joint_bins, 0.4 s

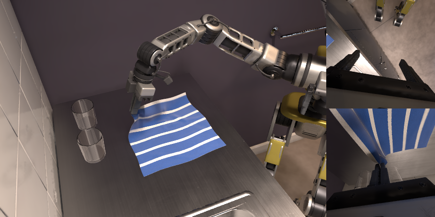R joints -22 119 14 64 -70 75 -154, 449 -620 1019, 26 -22 -94, 65 76 0, 3. L joints 114 0 -68 81 112 -114 90, 337 -55 1102, 0 0 -100, 0 100 0, 110. Torso joints 305. Camera 1040 -223 1637, -68 -33 -66, -41 91 -3

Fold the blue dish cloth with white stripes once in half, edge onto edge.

104 157 145 121 146 129 145 0 128 128 128 128 128 128 128 255 128
